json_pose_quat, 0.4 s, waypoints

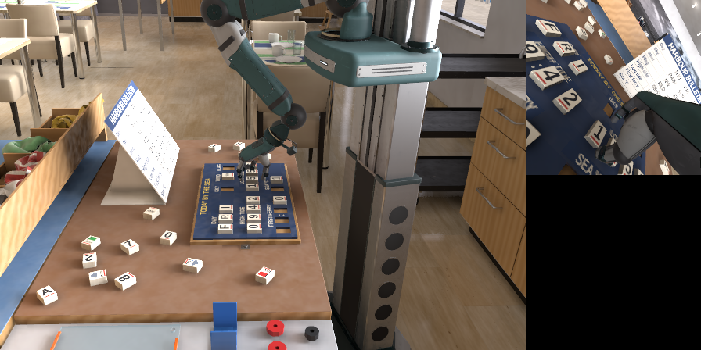R 280 -101 857, -3 -19 -98, 98 -21 1, 33, tips 14 14 125, 15 80 126, 7 44 70. Base. Camera 635 1239 1540, -25 -86 -44, -96 27 2
{"arm": {"position": [0.280, -0.101, 0.857], "rotation": [0.064, 0.773, 0.627, -0.071], "gripper": 0.033, "thumb": [0.014, 0.014, 0.125], "index": [0.015, 0.080, 0.126], "middle": [0.007, 0.044, 0.070]}, "base": [0.000, 0.000, 0.000]}

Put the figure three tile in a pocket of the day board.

{"arm": {"position": [0.263, -0.192, 0.890], "rotation": [0.036, 0.891, 0.449, -0.048], "gripper": 0.034, "thumb": [0.015, 0.013, 0.124], "index": [0.015, 0.080, 0.125], "middle": [0.006, 0.044, 0.074]}}
